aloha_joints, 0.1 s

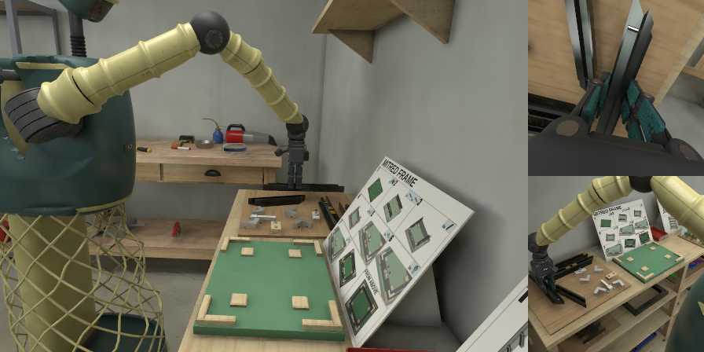R joints 122 -14 38 78 -33 -51 46, 759 231 931, 0 0 -100, -15 99 0, 29. Torso joints 655. Camera 814 -1078 1294, -13 96 -25, 99 14 3
[2.123, -0.240, 0.658, 1.360, -0.576, -0.891, 0.798, 0.25, 0.655]

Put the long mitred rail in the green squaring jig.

[2.161, -0.157, 0.674, 1.421, -0.609, -0.910, 0.721, 0.18, 0.656]
